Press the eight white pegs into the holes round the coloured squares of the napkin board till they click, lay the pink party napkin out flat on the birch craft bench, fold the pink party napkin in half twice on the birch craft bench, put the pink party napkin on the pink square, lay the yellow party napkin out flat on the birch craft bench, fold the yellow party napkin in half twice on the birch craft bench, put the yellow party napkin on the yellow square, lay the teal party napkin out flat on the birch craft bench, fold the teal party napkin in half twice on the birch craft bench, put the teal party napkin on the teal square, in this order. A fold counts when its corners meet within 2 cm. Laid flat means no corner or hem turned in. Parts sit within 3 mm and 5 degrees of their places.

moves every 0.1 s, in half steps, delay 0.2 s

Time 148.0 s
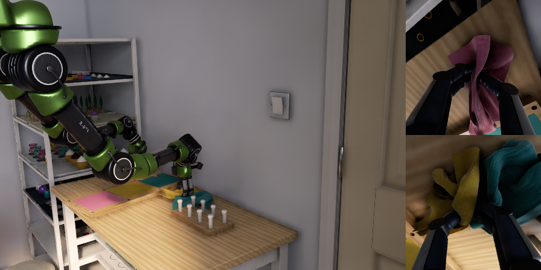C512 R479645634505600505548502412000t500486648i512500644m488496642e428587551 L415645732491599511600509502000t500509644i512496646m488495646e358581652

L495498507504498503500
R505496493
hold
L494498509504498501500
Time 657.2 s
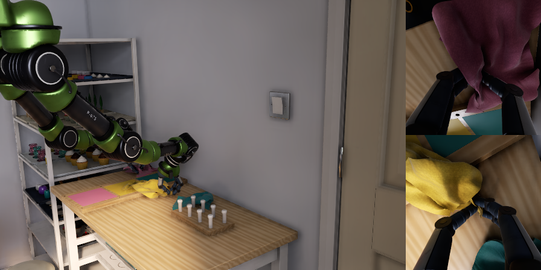C512 R461645650493594534596497528000t500499644i512510648m488520644e433575567 L415646729500600500597500525000t500513643i512502644m488502645e355584649

R507502483
hold
hold
hold
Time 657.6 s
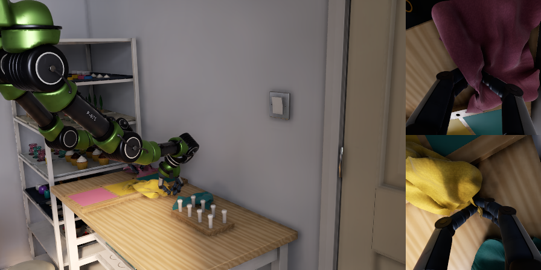C512 R462645650493594534596497528000t500499644i512510648m488520644e433575566 L415646729500600499597500525000t500513643i512502644m488502645e355584649

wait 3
R507502485
R507502483
R508502481
R508502481
R508502481
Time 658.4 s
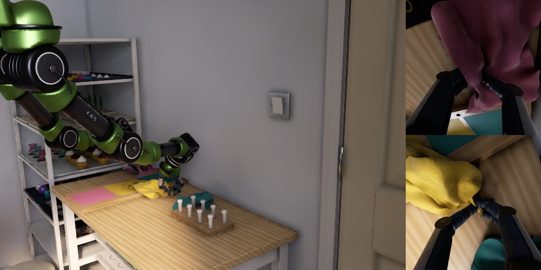C512 R462645649493594534596497528000t500499644i512510648m488520644e433575566 L415646728500600499597500525000t500513643i512502644m488502645e355584649

R508502481
hold
R507502483
hold
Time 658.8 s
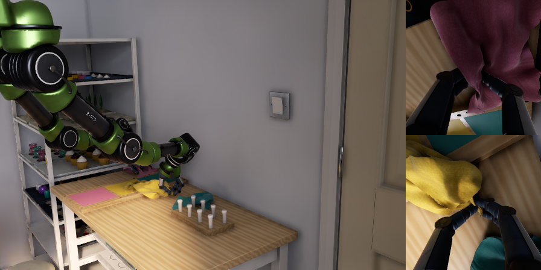C512 R462645649493594534596497529000t500499644i512510648m488520644e433576565 L415646728500600499597500525000t500513643i512502644m488502645e355585649

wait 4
R507502483
hold
R510502482
R510502480
R510502480
R510502480
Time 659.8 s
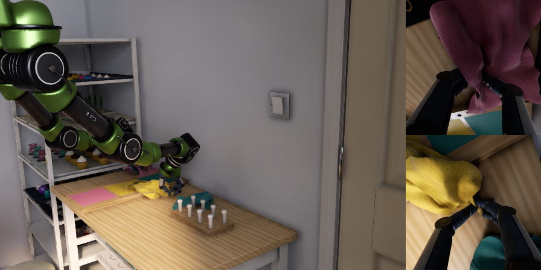C512 R462645648493594535596497529000t500499644i512510648m488520644e433576565 L415646728500600499597500524000t500513643i512502644m488502645e355585649

hold
hold
hold
hold
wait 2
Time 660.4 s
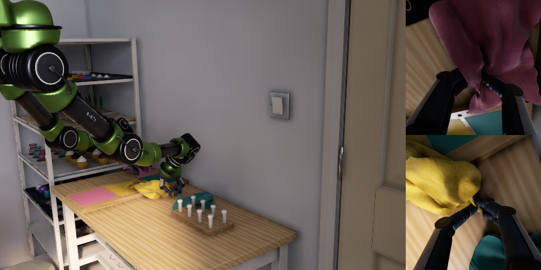C512 R463645648492594535596497529000t500499645i512510648m488520644e433576565 L416646728500600499597500524000t500513643i512502644m488502645e355585649

R510502482
R512502480
R513504478
R513504478
R511504478
R511502478
hold
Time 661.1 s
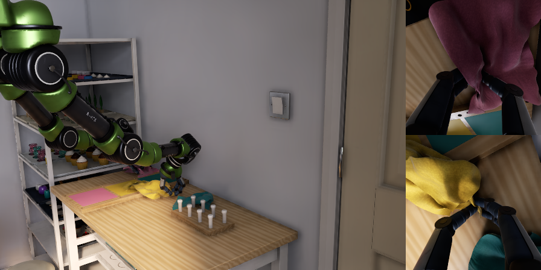C512 R463645647492593535596497529000t500499645i512510648m488520644e433576565 L416646728500600499597500524000t500513643i512502644m488502645e355585649

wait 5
R510504480
R511504478
hold
R513504476
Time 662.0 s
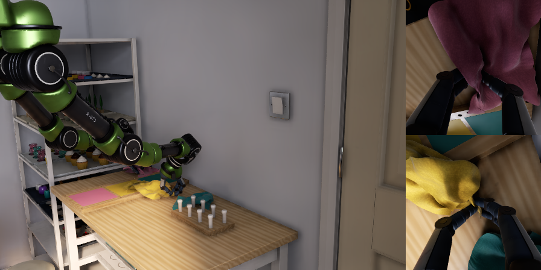C512 R464645647492593535596497529000t500499645i512510648m488520644e433576564 L416646728500600499597500524000t500513643i512502644m488502645e355585649

R513502476
hold
hold
hold
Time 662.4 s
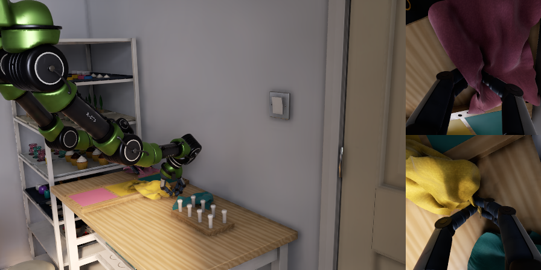C512 R464645646492593535596497529000t500499645i512510648m488520644e433576564 L416646727501600499597500524000t500513643i512502644m488502645e355585649

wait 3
R513502478
hold
R513502476
R513504476
R513504474
hold
hold
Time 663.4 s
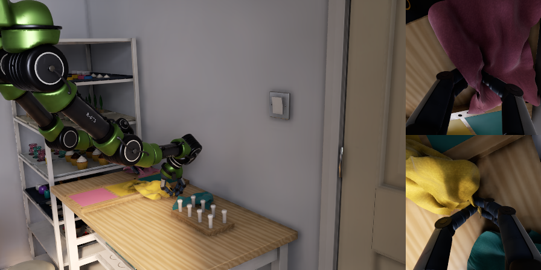C512 R464645646492593535596497529000t500499645i512510648m488520644e433577564 L416646727501600499597500524000t500513643i512502644m488502645e355585649

R513504476
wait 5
R513502476
hold
R513502474
hold
R513504474
R515504474
